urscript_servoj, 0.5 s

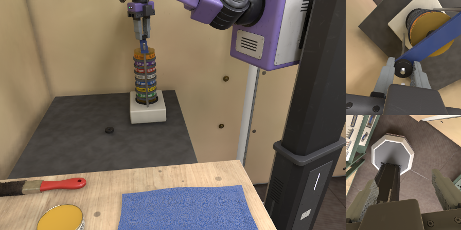R joints 154 31 56 136 -23 -74 77, 290 -81 1126, 0 0 -100, 34 -94 0, 94. L joints 137 61 44 109 -42 -97 -95, 474 311 1088, 0 0 -100, -32 95 0, 30. Torso joints 825. Base. Camera -528 729 1339, 76 -42 -49, -48 -88 -1
servoj([2.6964, 0.5392, 0.9773, 2.3744, -0.4049, -1.2877, 1.3426]) # right
rq_move(0) # right
servoj([2.3831, 1.0731, 0.7707, 1.8969, -0.7329, -1.6892, -1.6585]) # left
rq_move(172) # left
set_torso([0.825])
set_base([0.000, 0.000, 0.0000])

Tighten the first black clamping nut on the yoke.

servoj([2.6970, 0.5345, 0.9808, 2.3739, -0.4026, -1.2867, 1.3455]) # right
servoj([2.3356, 1.1042, 0.8347, 1.9014, -0.7495, -1.7267, -2.0867]) # left
rq_move(201) # left
set_base([0.000, 0.000, 0.0003])
